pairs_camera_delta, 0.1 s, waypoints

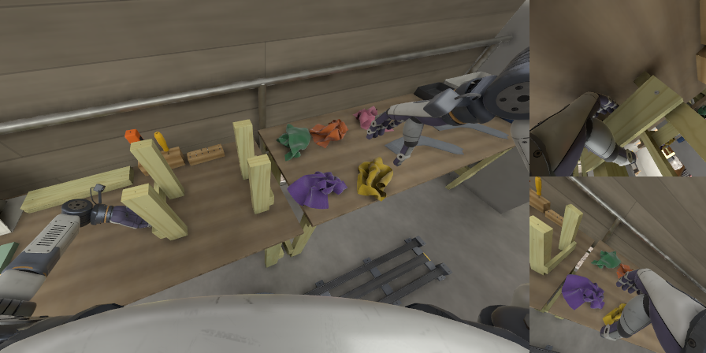R 289 -73 428, 0 62 79, -26 -76 59, 80, tips 16 -1 125, 21 94 125, 4 95 125, -13 95 122, -28 95 107. L -411 121 682, 97 -22 9, -5 -55 -84, 87, tips 16 4 124, 22 -97 126, 4 -97 126, -12 -102 122, -27 -98 106. Base. Head 0 52. Camera 686, 0 -62 -79

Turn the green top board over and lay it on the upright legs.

R: position x=+0 y=+0 z=+0 rotation rx=+0.1 ry=+0.3 rz=+0.2 grip=+1 thumb thumb_x=+0 thumb_y=-1 thumb_z=+0 index index_x=+0 index_y=+0 index_z=+0 middle middle_x=+0 middle_y=+0 middle_z=+1 little little_x=+0 little_y=+1 little_z=+0 | L: position x=-11 y=+2 z=-3 rotation rx=+0.3 ry=+0.2 rz=+0.0 grip=-6 thumb thumb_x=-1 thumb_y=-2 thumb_z=+0 index index_x=+0 index_y=+2 index_z=-1 middle middle_x=+0 middle_y=+3 middle_z=-1 ring ring_x=+0 ring_y=+8 ring_z=+0 little little_x=+0 little_y=+2 little_z=+1 | base forward=+0 left=+0 turn_left=+0.0 | head pan=-0.1 tilt=+0.0
